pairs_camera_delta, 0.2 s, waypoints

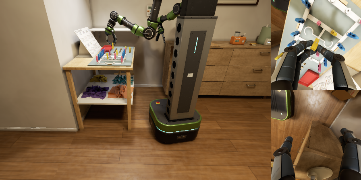R 315 -616 1801, 6 86 51, -50 -41 76, 126, tips 0 -75 146, 12 74 147, -12 74 147. L -220 -437 1361, 11 85 51, -91 30 -30, 0, tips 0 8 145, 12 -14 147, -12 -4 145. Base. Camera 1188, 0 -88 -48

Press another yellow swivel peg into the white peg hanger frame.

R: position x=+0 y=+0 z=+0 rotation rx=+0.0 ry=+0.3 rz=+0.4 | L: position x=-23 y=+32 z=-58 rotation rx=+0.3 ry=+1.6 rz=+2.4 thumb thumb_x=+0 thumb_y=-12 thumb_z=-6 index index_x=+0 index_y=+16 index_z=-7 middle middle_x=+0 middle_y=+4 middle_z=-2 | base forward=+0 left=+0 turn_left=+0.0
